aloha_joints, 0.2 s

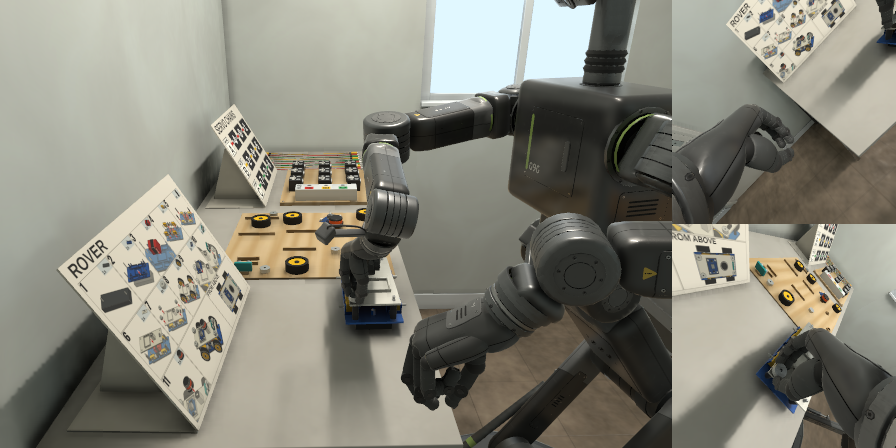R joints 84 -6 -99 72 74 -116 159, 443 19 82, 0 0 -100, 13 -99 0, 16, tips 15 31 124, 24 62 125, 6 61 125, -10 42 56, -22 42 51. L joints 116 85 -120 111 90 -47 1, 429 382 151, 0 0 -100, -91 42 0, 5, tips 15 -37 124, 24 -56 125, 6 -57 125, -10 -40 66, -22 -39 60. Torso joints 337. Base. Camera 641 809 551, -18 -91 -38, -98 20 0
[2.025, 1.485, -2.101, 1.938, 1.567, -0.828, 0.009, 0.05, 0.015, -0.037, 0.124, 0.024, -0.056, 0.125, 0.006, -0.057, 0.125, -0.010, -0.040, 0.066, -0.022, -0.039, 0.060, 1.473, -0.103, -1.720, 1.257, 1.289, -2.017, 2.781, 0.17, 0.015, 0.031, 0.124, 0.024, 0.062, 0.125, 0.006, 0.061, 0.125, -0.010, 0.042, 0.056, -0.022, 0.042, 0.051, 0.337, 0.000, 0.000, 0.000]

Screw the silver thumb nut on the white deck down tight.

[2.025, 1.486, -2.101, 1.938, 1.567, -0.828, 0.008, 0.05, 0.015, -0.036, 0.124, 0.024, -0.056, 0.125, 0.006, -0.057, 0.125, -0.010, -0.040, 0.066, -0.021, -0.039, 0.060, 1.474, -0.101, -1.719, 1.260, 1.289, -2.017, 2.779, 0.02, 0.016, 0.038, 0.122, 0.023, 0.058, 0.124, 0.006, 0.057, 0.124, -0.010, 0.043, 0.056, -0.021, 0.041, 0.052, 0.337, 0.000, 0.000, 0.000]
